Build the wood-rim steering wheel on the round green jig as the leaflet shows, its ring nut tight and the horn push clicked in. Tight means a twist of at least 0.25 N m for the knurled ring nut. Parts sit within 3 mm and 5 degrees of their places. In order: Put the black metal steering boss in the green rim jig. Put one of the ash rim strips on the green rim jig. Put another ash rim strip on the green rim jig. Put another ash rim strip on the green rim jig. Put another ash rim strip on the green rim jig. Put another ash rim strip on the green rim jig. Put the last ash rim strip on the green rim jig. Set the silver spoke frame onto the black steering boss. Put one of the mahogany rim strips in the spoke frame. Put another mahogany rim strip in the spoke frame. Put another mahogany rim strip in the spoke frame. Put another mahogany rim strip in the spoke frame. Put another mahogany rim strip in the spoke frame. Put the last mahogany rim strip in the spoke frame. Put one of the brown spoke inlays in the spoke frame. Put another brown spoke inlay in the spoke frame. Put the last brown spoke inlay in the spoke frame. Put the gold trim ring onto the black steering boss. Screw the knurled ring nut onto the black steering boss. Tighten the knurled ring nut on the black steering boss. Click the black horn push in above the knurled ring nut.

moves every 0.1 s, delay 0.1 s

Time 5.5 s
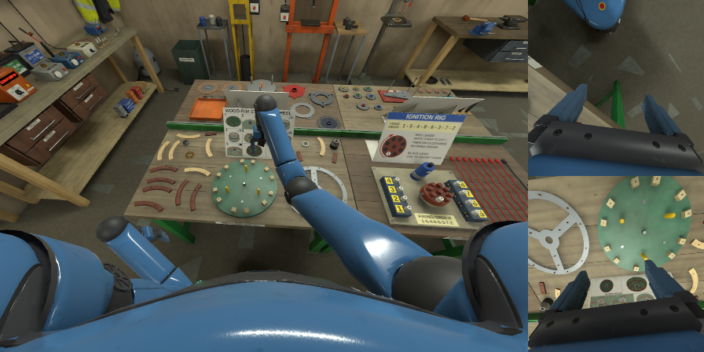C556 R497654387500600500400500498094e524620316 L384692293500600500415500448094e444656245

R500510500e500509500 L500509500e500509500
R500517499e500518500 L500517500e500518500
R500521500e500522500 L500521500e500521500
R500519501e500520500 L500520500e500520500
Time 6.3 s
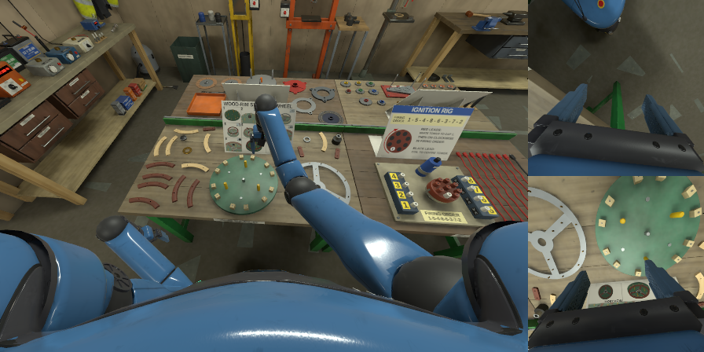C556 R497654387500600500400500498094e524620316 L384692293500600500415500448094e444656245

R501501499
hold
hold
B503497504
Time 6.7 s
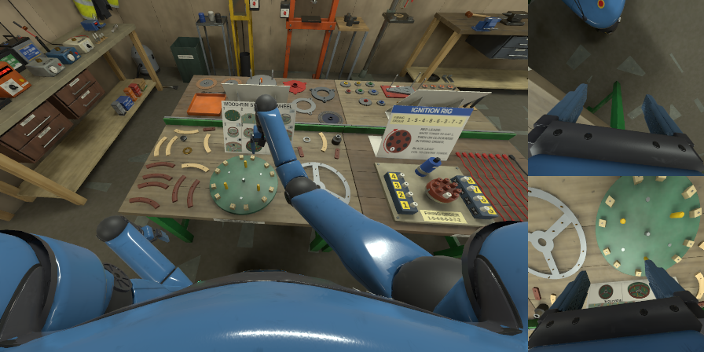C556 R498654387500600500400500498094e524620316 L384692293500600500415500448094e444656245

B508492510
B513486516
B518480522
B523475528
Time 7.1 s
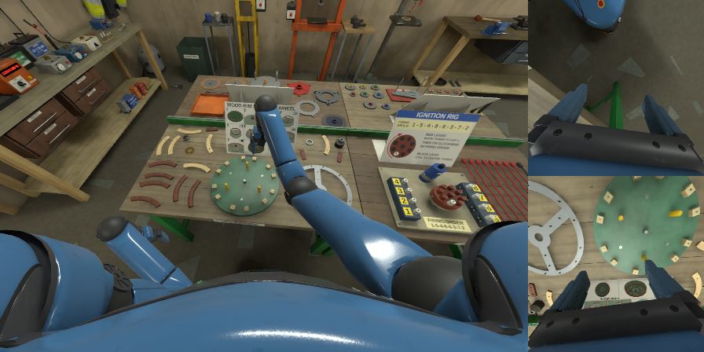C556 R498654388500600500400500498094e525621315 L385692294501600500415501448094e443656245

B528472534
B531469538
B533467540
B534465542
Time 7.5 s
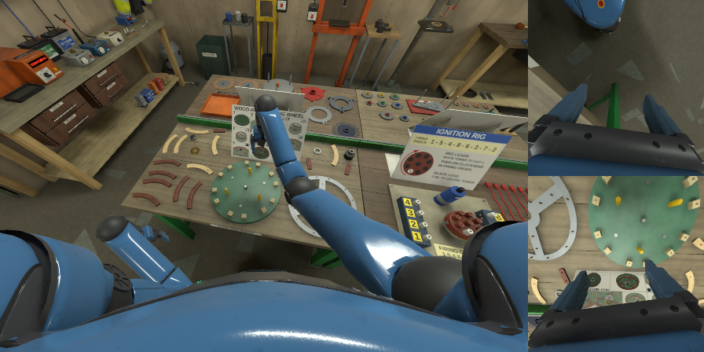C556 R497654387500600500400500498094e524620316 L384692293500600500415500448094e444656245

B535464543
R500500500 B535464544
B535465542
B532468539
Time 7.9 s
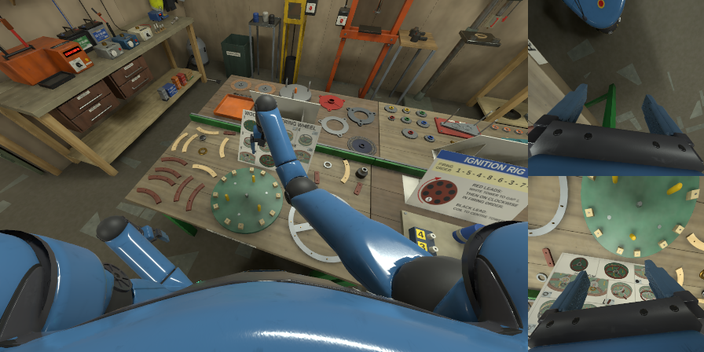C556 R497654387500600500400500498094e523620314 L384692293500600500415500448094e442656244

B529470536
B526474532
B522478527
B516483521
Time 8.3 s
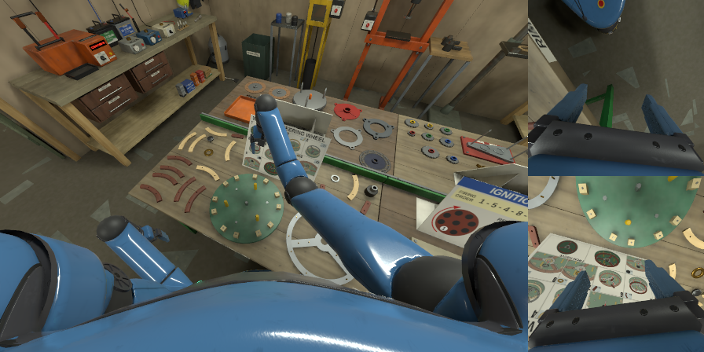C556 R497654387500600500400500498094e524620314 L384692293500600500415500448094e443656244

B511488514
B506493507
hold
hold
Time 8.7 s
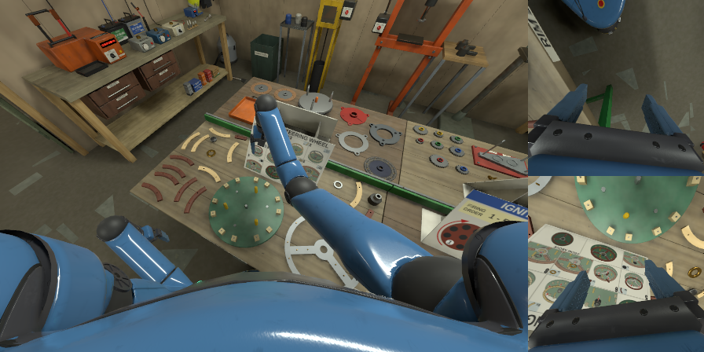C556 R497654387500600500400500498094e524620316 L384692293500600500415500448094e444656245

hold
hold
hold
hold
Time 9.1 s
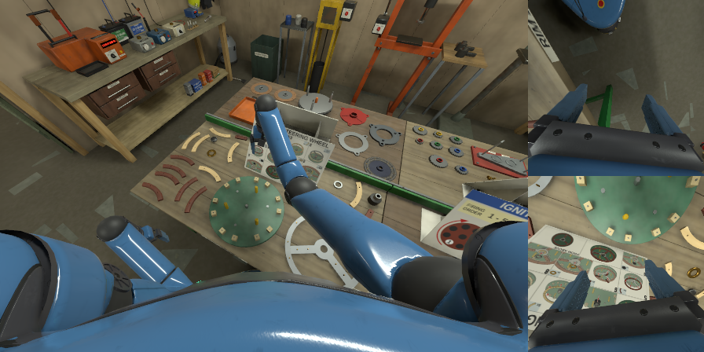C556 R497654387500600500400500498094e524620316 L385692293500600500415500448094e444656245

R501512500500500500481
R502526499500501500500
R505536498
R509541496500501500500
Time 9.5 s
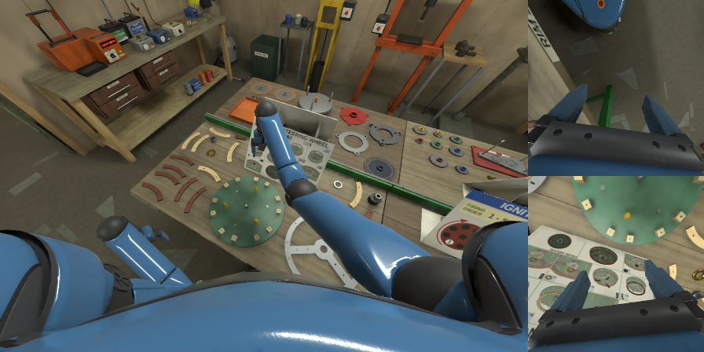C556 R499667387500600499400500499075e526623314 L384692293500600500415500448094e444656245

R515543492
R523542487501501500500
R532536482501502500500
R539529479
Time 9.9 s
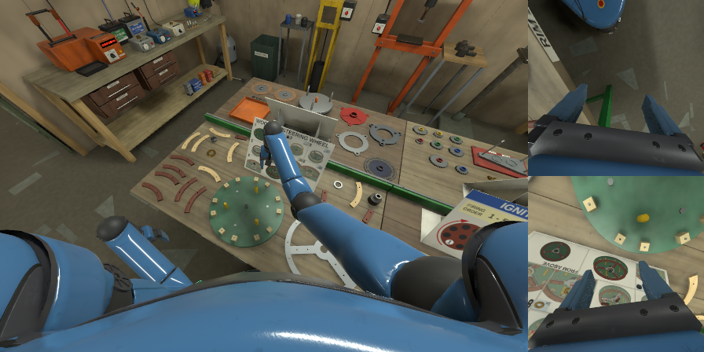C556 R511684380500600500400500501075e532634305 L384692293500600500415500448094e444656245

R543520478500502500500
R545514477
R547509478500501500500
R548505478500502500500
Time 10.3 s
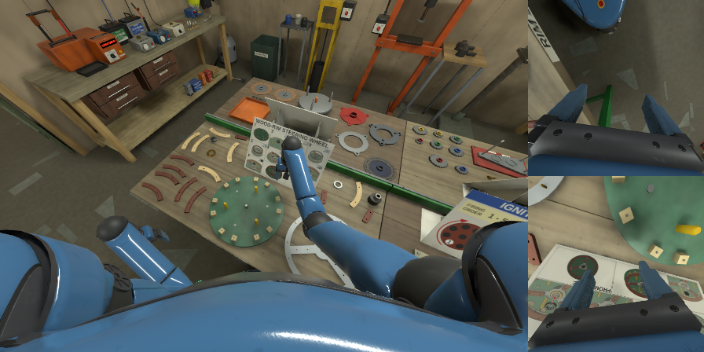C556 R531690370500600500400500504075e542644294 L384692293500600500415500448094e444656245

R548503478
R549503477
R549501476500501499500
R548500477500502499500
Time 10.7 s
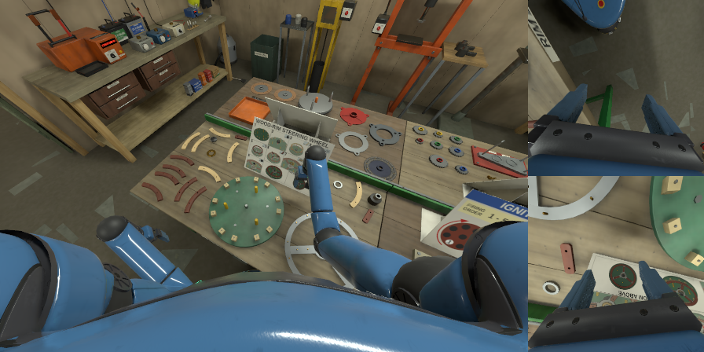C556 R551691361500600501400500505075e550649283 L384692293500600500415500448094e444656245

R548501481499502500500
R549502484499502500500
R550501486
R551501488500501499500
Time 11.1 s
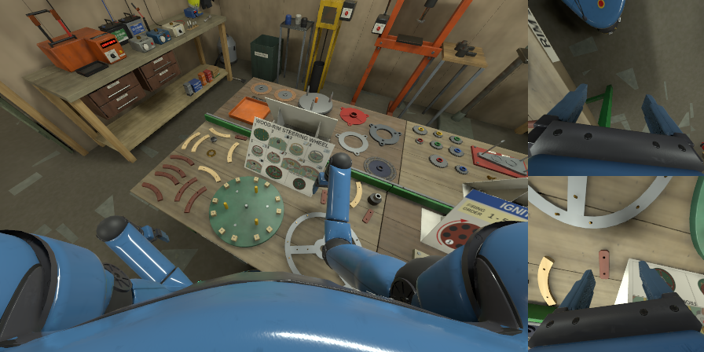C556 R573691353499600500400499508075e556651277 L384692293500600500415500448094e444656245

R552500490500502499500
R553499490
R555499492500501499500
R557500495500502499500
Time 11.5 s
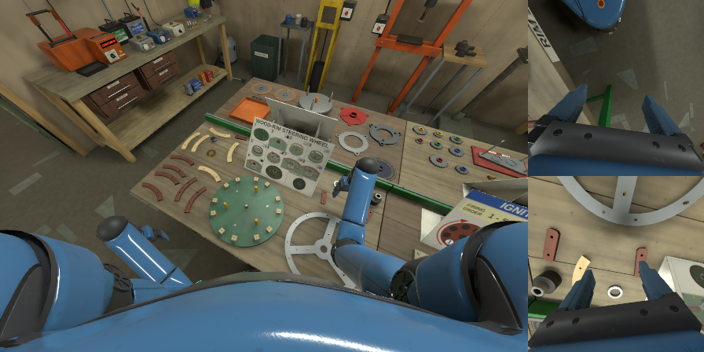C556 R596691349500600501400500510075e564650278 L384692293500600500415500448094e444656245

R556500499
R555500503500501499500
R553501506500502499500
R549502508
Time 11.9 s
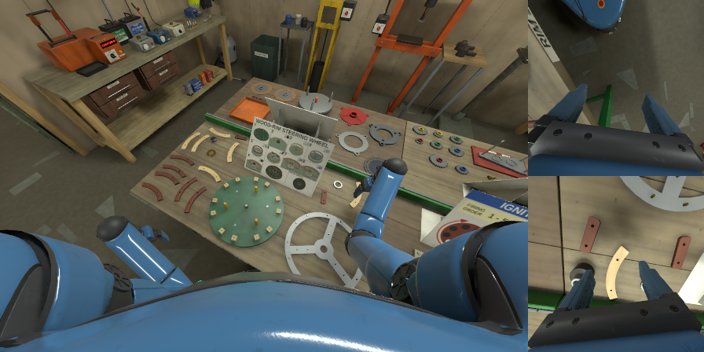C556 R621692350500600500401500512075e575644285 L384692293500600500415500448094e444656245

R546504509500501499500
R542507510
R529512508500501500500
R515515506
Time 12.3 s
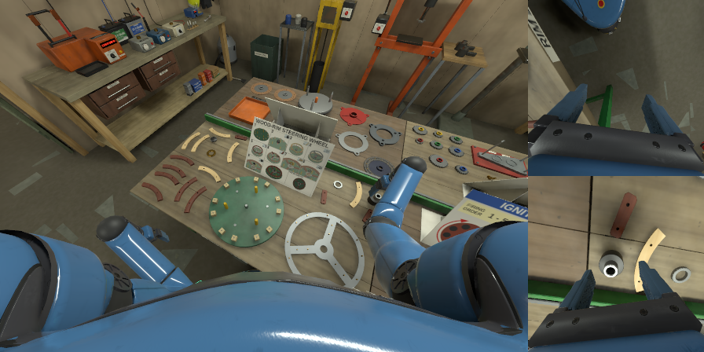C556 R639697353499600500401499514075e587635292 L384692293500600500415500448094e444656245

R505510504
R500503502
hold
hold
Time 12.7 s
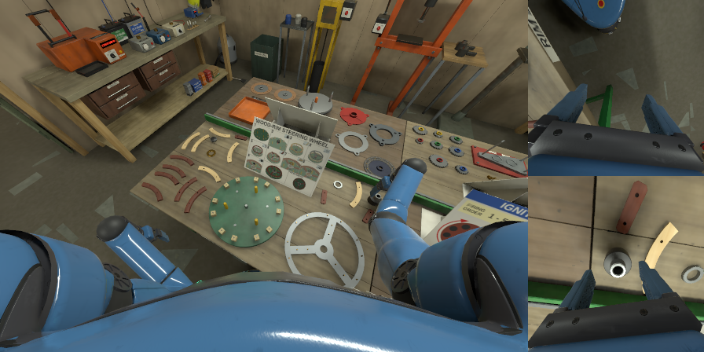C556 R640698354500600500401500514075e588634294 L384692293500600500415500448094e444656245

hold
hold
R499513502
R498526503500501500500
R498529502
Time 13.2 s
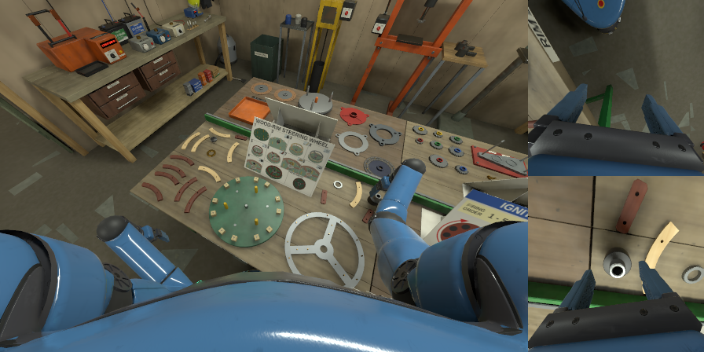C556 R640703355500600500401500514075e589633295 L384692293500600500415500448094e444656245

R499526501
R499518500
R500508500
R500503500
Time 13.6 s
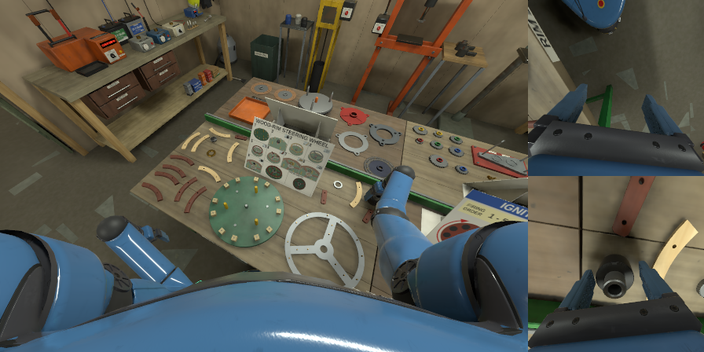C556 R639713355500600500401500515075e590631297 L384692293500600500415500448094e444656245

hold
hold
R500500500500500500460
R500500500500500500460
R500499500500500500460
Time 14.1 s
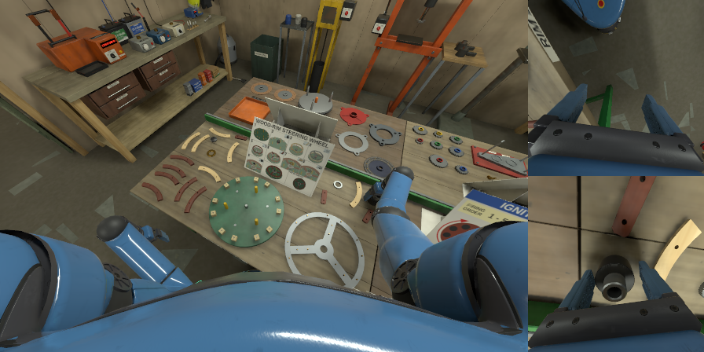C556 R639713355500600500401500515075e590631297 L384692293500600500415500448094e444656245

R500499500500500500460
R500500500500500500460
R500500500500500500490
R500498500500500500490
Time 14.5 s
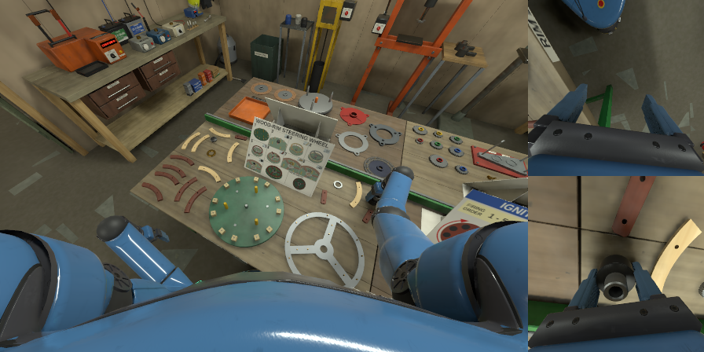C556 R639713355500600500401500515056e590631297 L384692293500600500415500448094e444656245

R500491500500500500490
R500481501
R500471500
R500467499
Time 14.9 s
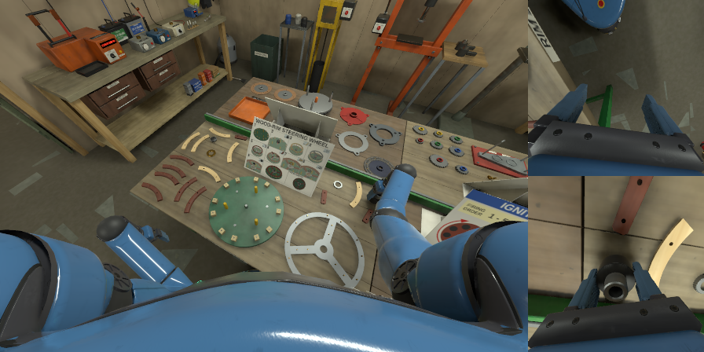C556 R639706355500600500401500515056e588633295 L384692293500600500415500448094e444656245

R500479499500500500500
R500493500
hold
R501499500
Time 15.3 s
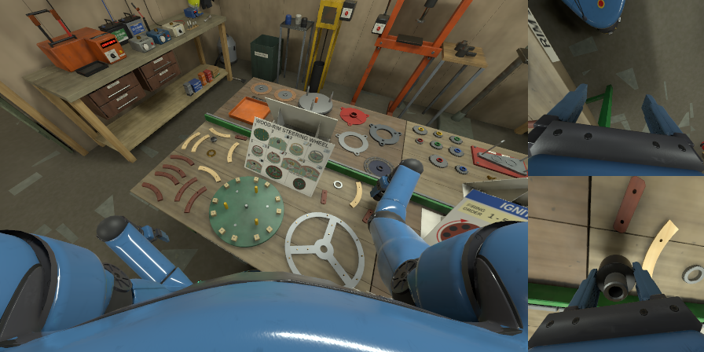C556 R639700355500600500401500515056e588634294 L384692293500600500415500448094e444656245

hold
hold
hold
R499497500
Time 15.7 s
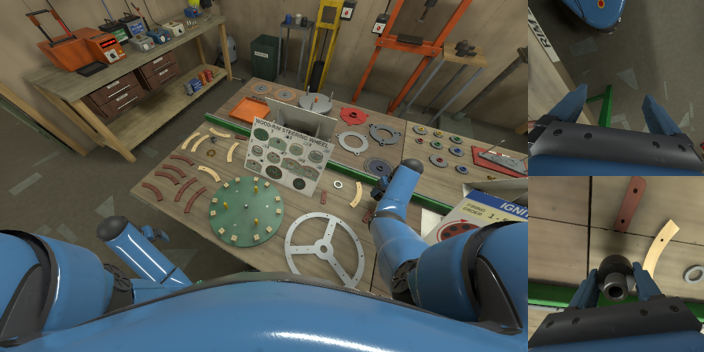C556 R639700355500600500401500515056e588634294 L384692293500600500415500448094e444656245

hold
R500499500
hold
hold
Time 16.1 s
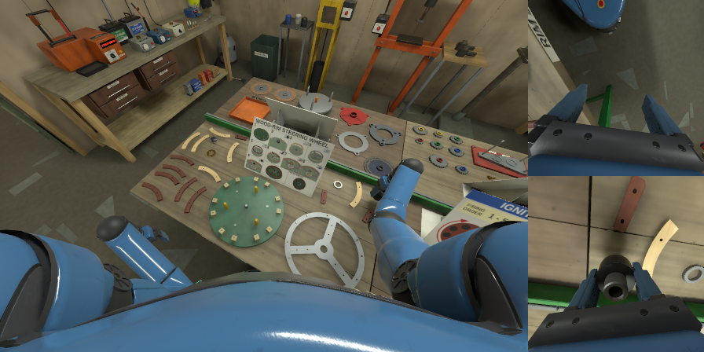C556 R639700355500600500401500515056e588634294 L384692293500600500415500448094e444656245

R496488499
R489478499
R475479498
R461485496
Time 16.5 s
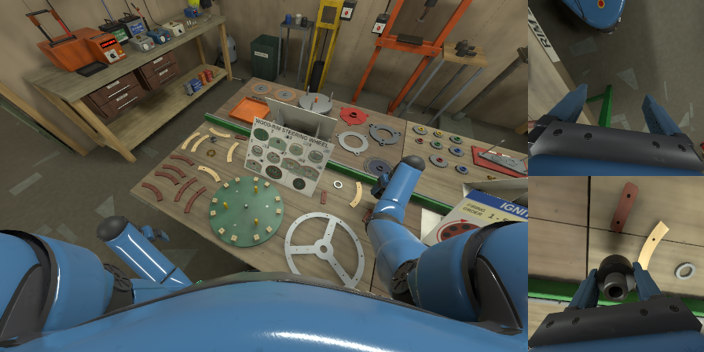C556 R634693355500600500401500515056e584637292 L384692293500600500415500448094e444656245

R452492496
R447498496
R446500496
R446499496
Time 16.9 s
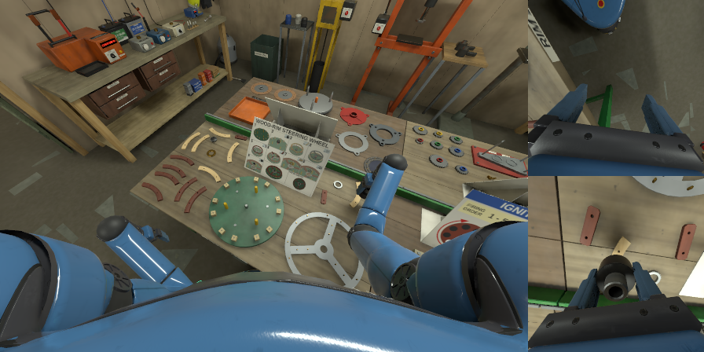C556 R611692353501600500401501515056e571645285 L384692293500600500415500448094e444656245

R445500496
R443501496
R444501496
R447500497
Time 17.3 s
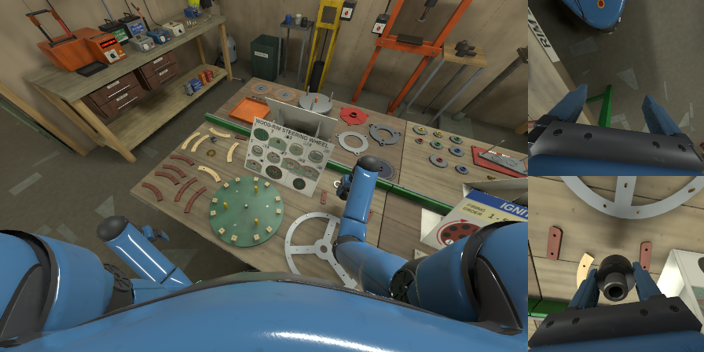C556 R584692351501600500401501515056e560650278 L384692293500600500415500448094e444656245

R448500497
R448500497
R448499496
R448499495
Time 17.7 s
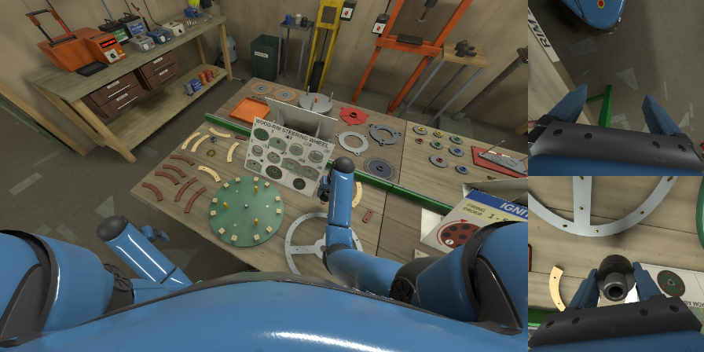C556 R564692350501600500401501515056e553652273 L384692293500600500415500448094e444656245

R448500496
R448500497
R448501498
R446501498
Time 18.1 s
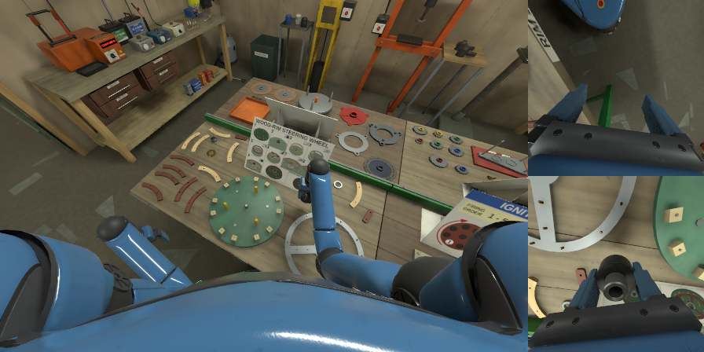C556 R540692348501600500401501515056e548653271 L384692293500600500415500448094e444656245

R445500498
R445500498
R447499497
R448498497
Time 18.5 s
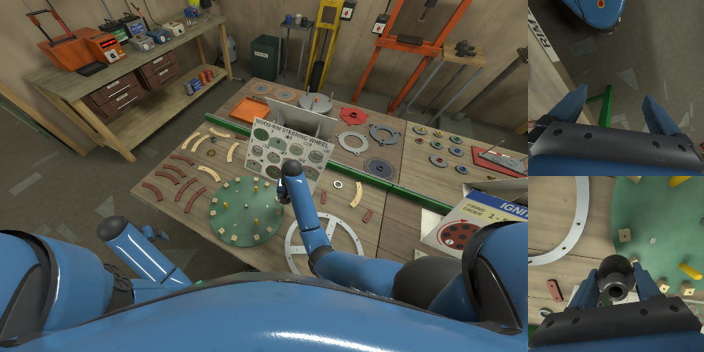C556 R517692347501600500401501515056e541652273 L384692293500600500415500448094e444656245

R447499496
R445499496
R444499496
R445500497
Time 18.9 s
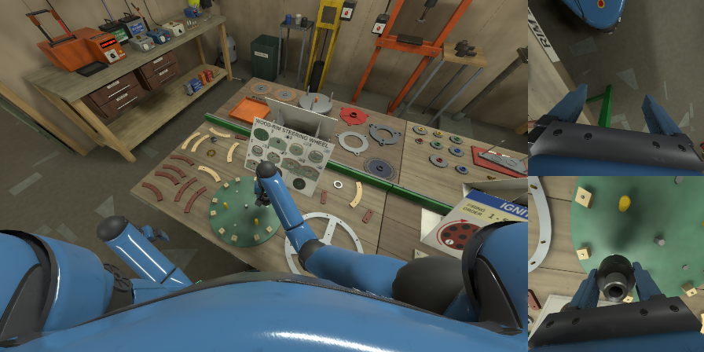C556 R492692345501600500401501515056e532649278 L384692293500600500415500448094e444656245

R451504498
R460508499
R474515499
R488518499
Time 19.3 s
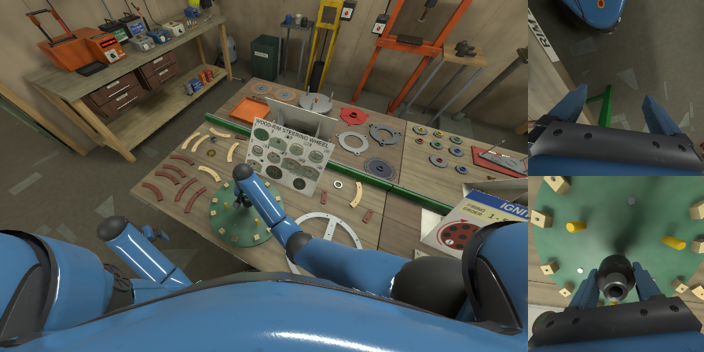C556 R475697344501600500401501515056e524645282 L385692293500600500415500448094e444656245

R497512500
hold
hold
hold
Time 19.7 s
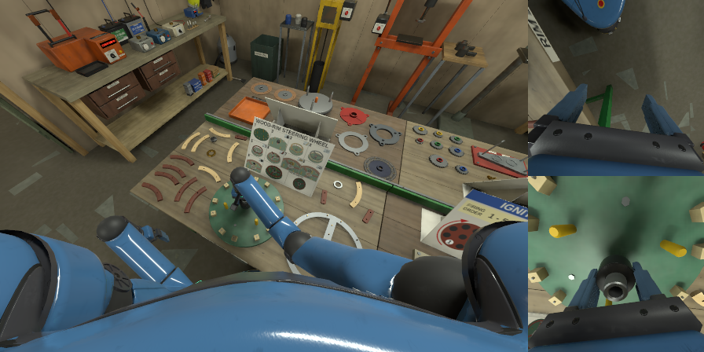C556 R474700344500600500401500515056e523645282 L384692293500600500415500448094e444656245

R500503499
R500507499
R500507499
R501505499
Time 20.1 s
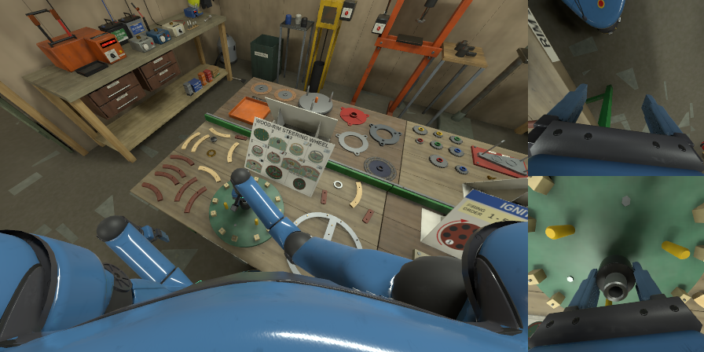C556 R474702344500600500401500515056e524645282 L384692293500600500415500448094e444656245

R501505499
R500505500
hold
hold
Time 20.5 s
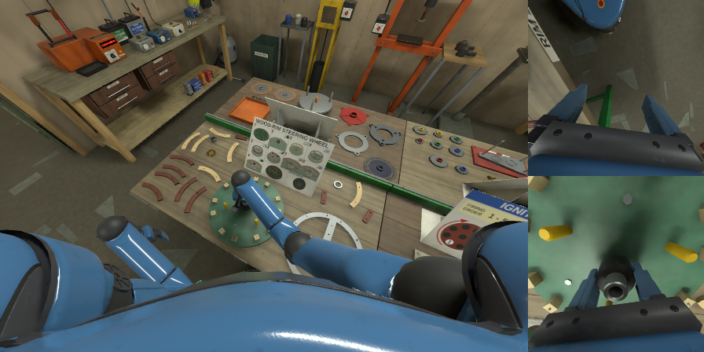C556 R474705344500600500401500515056e524646282 L384692293500600500415500448094e444656245

hold
R500502499
R500505499
R500507499
R500508499
